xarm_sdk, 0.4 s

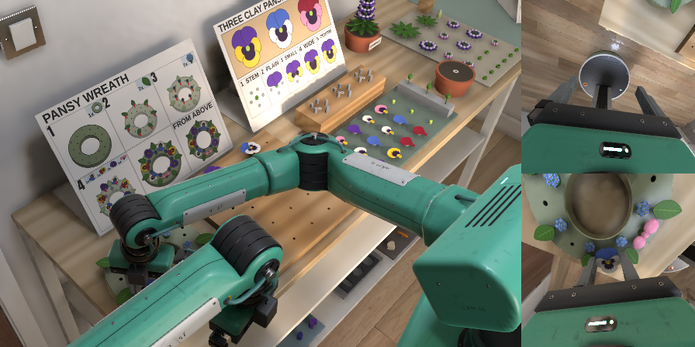R 615 -31 63, 1 1 -100, -90 -43 -1, 44. L 359 22 232, -1 0 -100, 0 -100 0, 110. Base. Camera 144 382 1019, 34 -60 -72, -85 -53 4
right.set_servo_cartesian([615.0, -31.1, 62.6, -179.5, 0.2, -64.4])
right.set_gripper_position(339)
left.set_servo_cartesian([358.9, 22.4, 231.7, -179.9, 0.5, 0.0])
left.set_gripper_position(850)
base.move(0.0, 0.0, 0.0)

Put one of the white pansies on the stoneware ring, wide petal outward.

right.set_servo_cartesian([615.0, -31.1, 52.8, -179.5, 0.2, -64.4])
right.set_gripper_position(264)
left.set_servo_cartesian([358.7, 22.3, 231.7, -179.9, 0.5, 0.0])
base.move(0.0, 0.1, 0.0)
